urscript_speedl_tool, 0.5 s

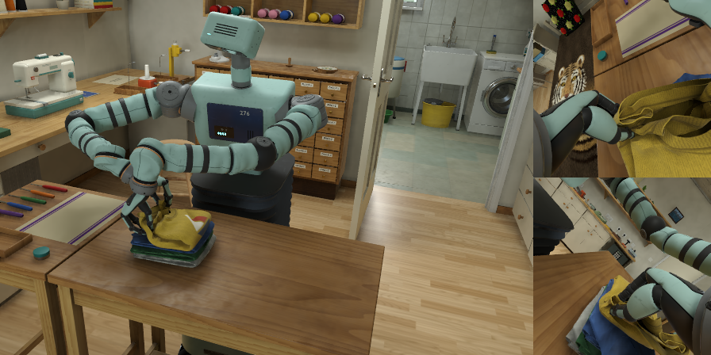R -252 599 1147, 37 92 -9, 90 -38 -21, 1, tips 11 28 105, 15 41 105, 4 43 106. L -277 598 1010, 38 92 9, 90 -39 21, 0, tips 11 -28 105, 22 -39 104, 4 -41 106. Base. Camera 689, 2 40 92, 100 -5 0

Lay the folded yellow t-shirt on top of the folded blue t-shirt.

speedl(in_tool([0.000, -0.008, -0.002, 0.02, 0.01, 0.01]), a=5) # right
rq_move(145) # right
set_thumb([-0.002, -0.063, 0.011]) # right
set_index([0.003, 0.068, 0.008]) # right
set_middle([0.000, 0.051, 0.005]) # right
speedl(in_tool([0.001, -0.008, 0.000, 0.01, 0.00, 0.01]), a=5) # left
rq_move(147) # left
set_thumb([-0.003, 0.067, 0.012]) # left
set_index([0.004, -0.067, 0.011]) # left
set_middle([-0.001, -0.058, 0.005]) # left
set_base([0.000, 0.000, 0.000])
